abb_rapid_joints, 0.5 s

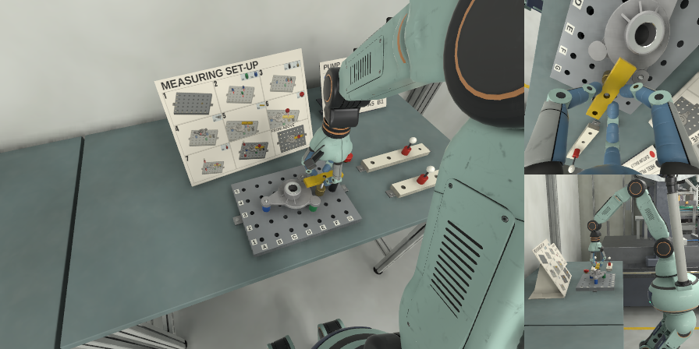R joints 13 11 115 3 47 -16, 388 -89 100, -2 1 -100, 100 3 -2, 26, tips 0 -24 147, 16 12 145, -16 12 145. Torso joints 262. Base. Head -18 52. Camera 45 187 624, 59 -19 -79, -31 -95 0
MoveAbsJ [12.7,11.0,115.3,2.7,46.8,-16.4], vmax, fine, tool0;
g_MoveTo 26.4;
Set_thumb [0.0,-23.9,147.2];
Set_index [16.2,12.0,145.5];
Set_middle [-15.7,11.8,145.4];
Set_torso [262.2];
Set_base [0.0,0.0,0.0];
Set_head [-17.8,52.0];

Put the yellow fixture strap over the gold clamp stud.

MoveAbsJ [12.7,12.1,116.0,2.8,44.9,-16.4], vmax, fine, tool0;
g_MoveTo 11.7;
Set_thumb [0.0,-16.0,144.4];
Set_index [13.1,7.8,143.7];
Set_middle [-11.8,6.7,143.1];
Set_base [-0.2,0.0,0.0];
Set_head [-17.7,52.0];
